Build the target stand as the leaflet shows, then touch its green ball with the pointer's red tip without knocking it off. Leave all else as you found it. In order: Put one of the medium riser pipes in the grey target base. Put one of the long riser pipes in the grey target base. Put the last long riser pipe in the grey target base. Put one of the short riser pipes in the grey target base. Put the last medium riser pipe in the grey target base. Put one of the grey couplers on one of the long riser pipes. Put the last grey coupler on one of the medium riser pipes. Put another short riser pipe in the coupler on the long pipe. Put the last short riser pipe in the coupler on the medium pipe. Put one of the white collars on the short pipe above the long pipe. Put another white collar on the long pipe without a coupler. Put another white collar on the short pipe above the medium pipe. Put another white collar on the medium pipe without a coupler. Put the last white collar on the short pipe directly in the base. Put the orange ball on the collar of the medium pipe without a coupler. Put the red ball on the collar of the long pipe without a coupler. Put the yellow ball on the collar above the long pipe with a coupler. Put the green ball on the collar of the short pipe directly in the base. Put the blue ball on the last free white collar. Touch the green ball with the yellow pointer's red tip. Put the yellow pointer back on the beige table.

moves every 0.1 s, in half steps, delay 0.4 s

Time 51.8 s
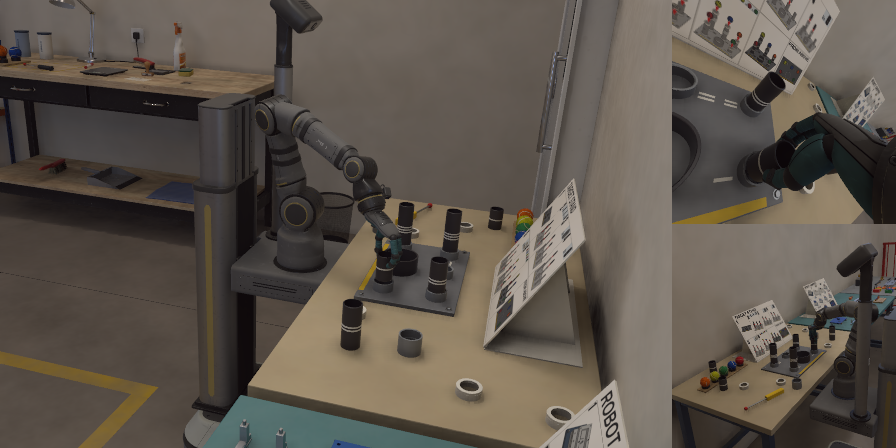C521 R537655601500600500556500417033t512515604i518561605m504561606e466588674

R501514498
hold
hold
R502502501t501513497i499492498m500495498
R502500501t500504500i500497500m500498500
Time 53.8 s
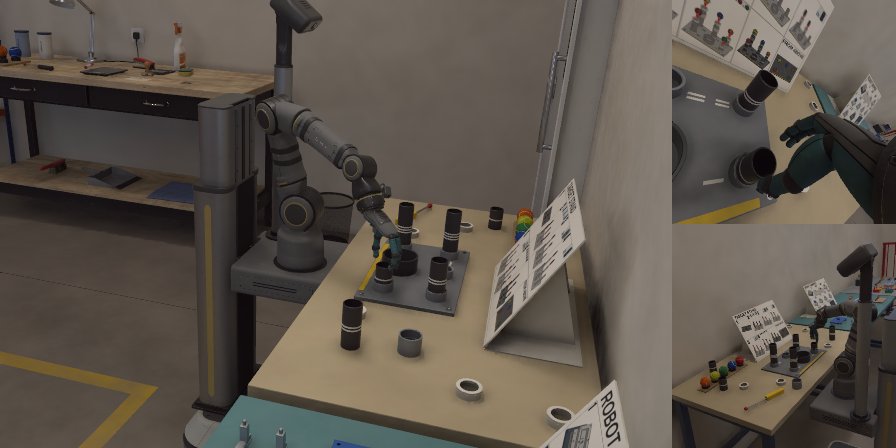C521 R535649595500600500550500414057t513504605i518574606m503574606e468588673

R459482382498524501500
R459486382498526501500
R459492382498526501500
R463500385498526499500
R464510394498524499500
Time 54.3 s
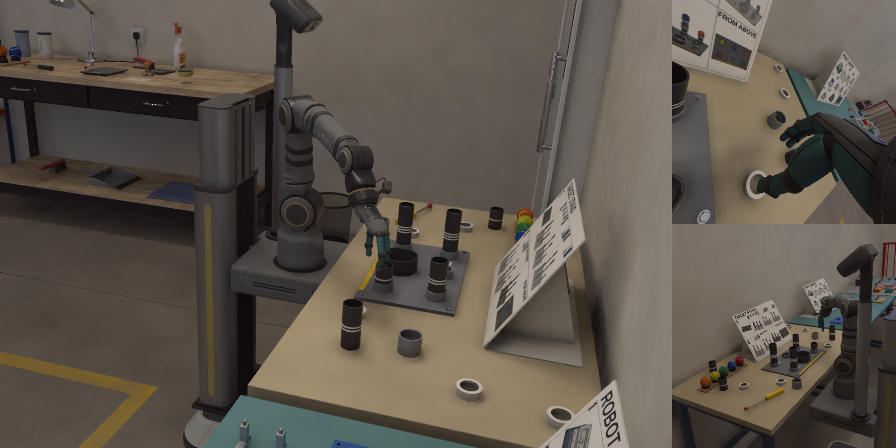C521 R526641570500600501533501406056t513505605i518574606m503574606e489586665

R470520416498522499500
R479526442500518500500
R490518470498512499500
R496510486
hold
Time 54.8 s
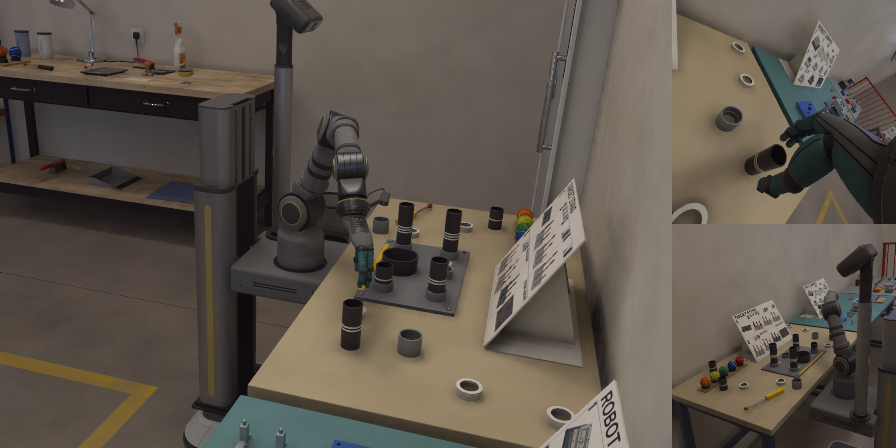C521 R518641545500600501514501401056t513505605i518574606m503574606e508596647

hold
hold
R502514501
R500530500
R500544500
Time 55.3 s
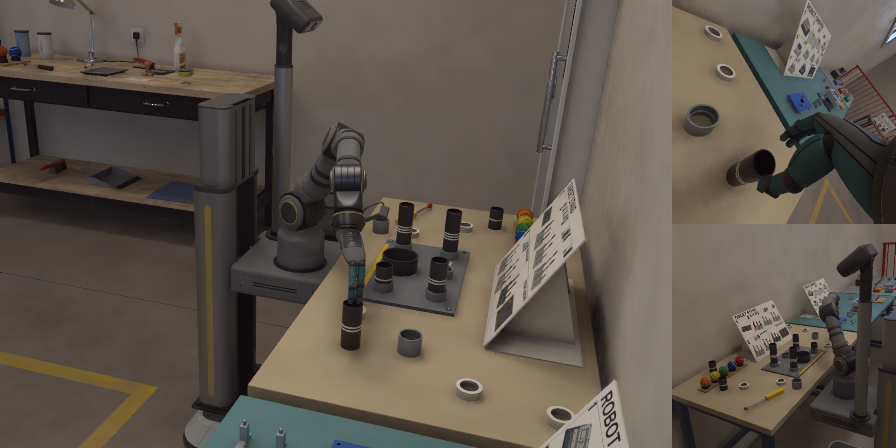C521 R516644539500600500507500400056t513505605i518574606m503574606e509598644

R500546500
R500540500
R502530501
R502516501
hold
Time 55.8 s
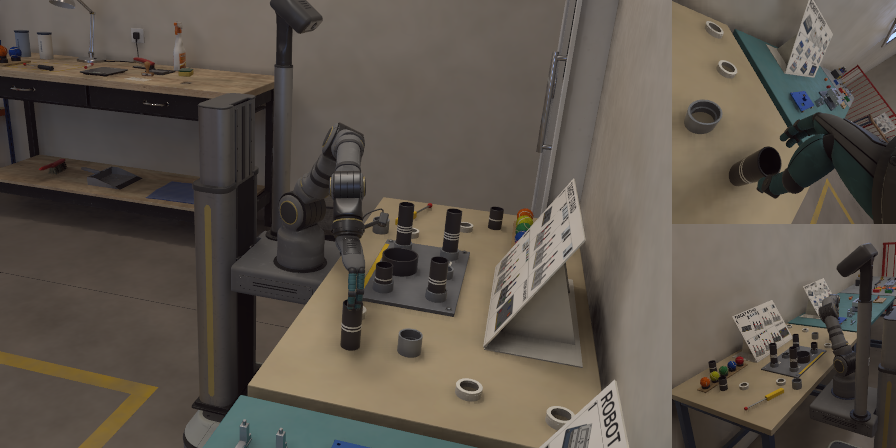C521 R516649539500600500507500400056t513505605i518574606m503574606e509598644

hold
R500500500
hold
Rt500502500i500499500m500497500
Rt500508500i500494500m500492500
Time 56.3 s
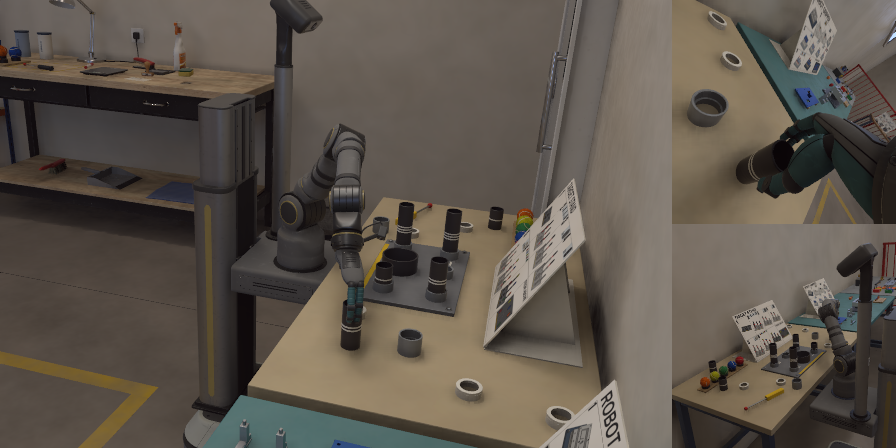C521 R516654539500600500507500400056t513505605i518574606m503574606e510599643

R501502498t500512500i500490500m500488500
Rt500511500i500490500m500487500
Rt500510500i500489500m500487500
Ri500489499m500494499
R500496500t500504499i500497499m500499498
R501478502t501512497i500496498m500498498
R500454506500498500500t501519496i500493498m500497498
